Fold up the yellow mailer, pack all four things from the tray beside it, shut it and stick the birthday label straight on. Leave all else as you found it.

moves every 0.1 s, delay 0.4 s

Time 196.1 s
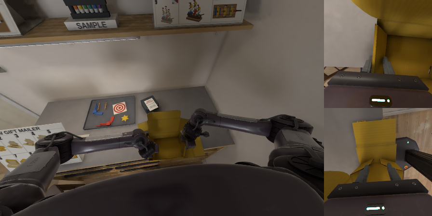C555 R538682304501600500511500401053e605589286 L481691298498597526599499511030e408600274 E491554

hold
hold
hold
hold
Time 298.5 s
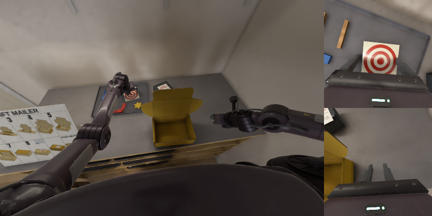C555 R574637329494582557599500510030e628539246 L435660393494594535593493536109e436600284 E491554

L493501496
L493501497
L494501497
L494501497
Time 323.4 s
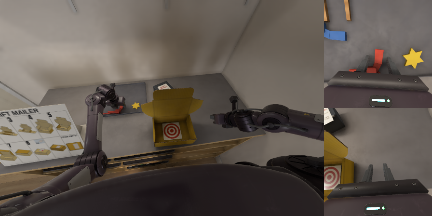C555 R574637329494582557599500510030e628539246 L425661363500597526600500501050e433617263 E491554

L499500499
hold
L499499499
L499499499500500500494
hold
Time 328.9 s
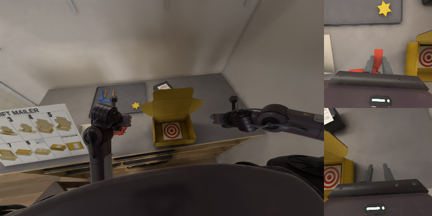C555 R574637329494582557599500510030e628539247 L451635314499596529600500503023e454627222 E491554

L536500496
L539501503
L540500506
L540499505
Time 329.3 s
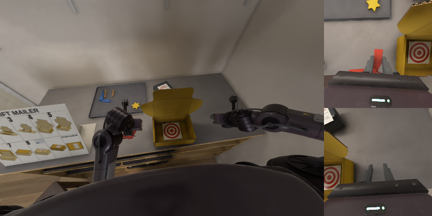C555 R574637329494582557599500510030e628540247 L466635309499596530600500503023e447628219 E491554

L539499504
L539499504
L540499504
L540499504
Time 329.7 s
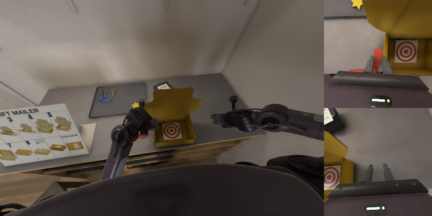C555 R574637329494582557599500510030e628540247 L482635310499596529600501503023e446628226 E491554

L538499504
L526499502
L510499500
hold
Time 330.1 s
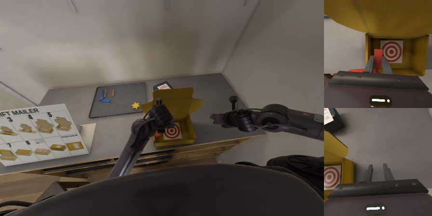C555 R574637329494582557599500510030e628539247 L502635313499596529600501503023e451626240 E491554

hold
hold
hold
hold
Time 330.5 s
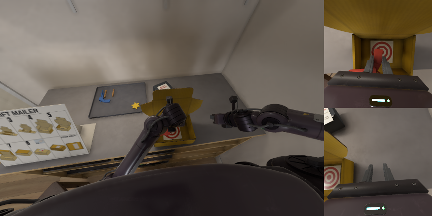C555 R574637329494582557599500510030e627539246 L509635314499596529600500503023e453625243 E491554

L499500500
hold
hold
hold
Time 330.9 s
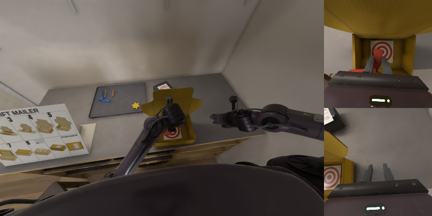C555 R574637329494582557599500510030e628539247 L509635314499596529600500503023e454625243 E491554

Le496500504
Le489500508
Le484499512
Le483497514
Le484496515
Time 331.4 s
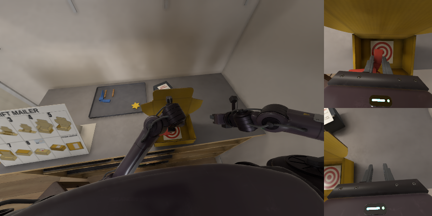C555 R574637329494582557599500510030e628539247 L509635314499596529600500503023e454625243 E491554

Le486496516
Le487495516
Le489493517
Le490492518
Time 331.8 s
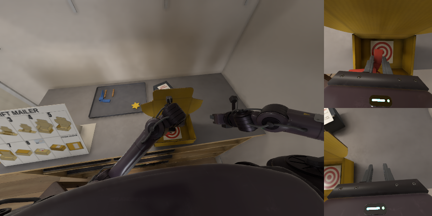C555 R574637329494582557599500510030e628539246 L509635314499596529600500503023e447625248 E491554

Le491492519
Le493490519
Le494489520
Le495488520
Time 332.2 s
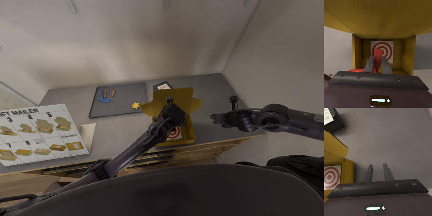C555 R574637329494582557599500510030e628539246 L509635314499596529600500503023e440622257 E491554

Le496487521
Le498488518
hold
hold
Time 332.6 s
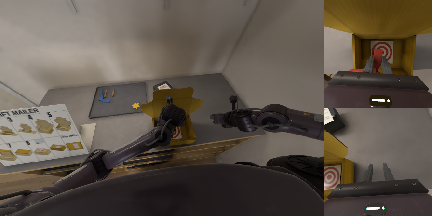C555 R574637329494582557599500510030e628539246 L509635314499596529600500503023e437618263 E491554

hold
R498499500 L499499499 B500500499
R496499501 L496499499500499500500 B500500496
R493499503500499500500 L493500499500498500500 B500500492
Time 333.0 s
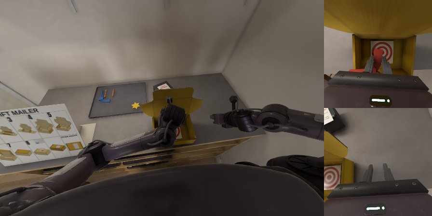C555 R574636329494582557599500510030e628539246 L509635314499596529600500503023e435613270 E491554

R490499506501497500500 L491499499500497500500 B500500488
R487499507501496500500 L489499500500497500500e494503495 B500500485
R485499507500496500500 L487499500500496500500e493504492 B500500482
R483499508500496500500 L486500499500496500500e491503493 B500500480
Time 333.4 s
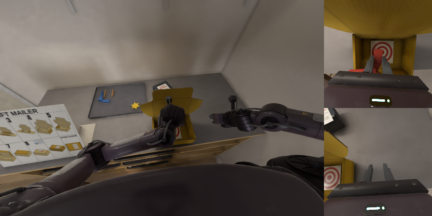C555 R572636330494582557599500511030e628541248 L508635314499596529600500504023e435614270 E491554

R483499508500496500500 L485500499501496500500e491503493 B500500480
R483499507500496500500 L486499499501496500500e492503493 B500500481
R484498507500497500500 L487499499500496500500e493502494 B500500482
R486499506500497500500 L489500498500497500500e495502495 B500500484
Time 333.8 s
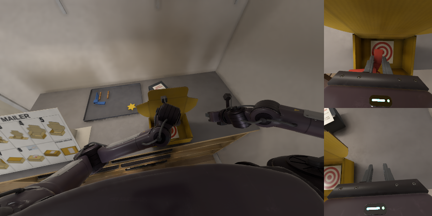C555 R566637334490582557599500517030e628546252 L502635314497596529599500510023e431615267 E491554

R489499504 L491500498500498500500e496502496 B500500487
R493499502500498500500 L493499499500498500500e498501497 B500500491
R496499501 L496499499 B500500495
hold
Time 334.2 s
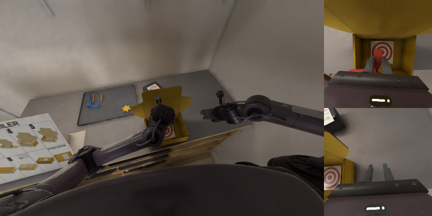C555 R560636337487582556598500522030e628551257 L498635314496596529599500515023e428615264 E491554

R499499499
hold
hold
L501499499
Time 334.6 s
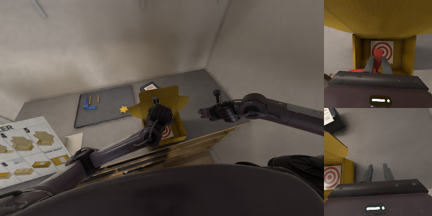C555 R558637338486582556597501524030e628554259 L495635314495596529598500517023e426616263 E491554

L510499502e512503500
L520500504e522504501
L525500505
L526501506
L527508507499501499500
L527517508
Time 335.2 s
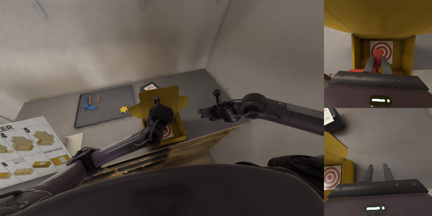C555 R558636338486582556597500524030e628554259 L499635315495596529599500517023e431617264 E491554

L517523505499500499500
L506526502499500499500
L500527500499500499500
L498527500
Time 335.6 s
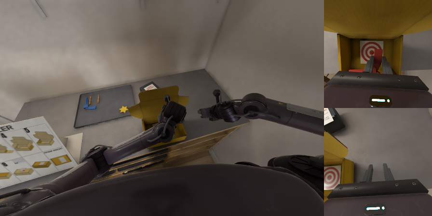C555 R558637338486582555597501524030e627554259 L511638318495596528599500517023e442617265 E491554

L498525499500500500500
L499522499
L500517498
L499512498
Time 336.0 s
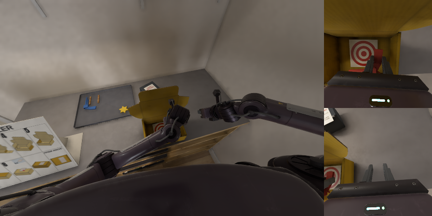C555 R558637338486582556597501524030e627554259 L514650320496597526599500517023e445620259 E491554

hold
L499501499
hold
hold
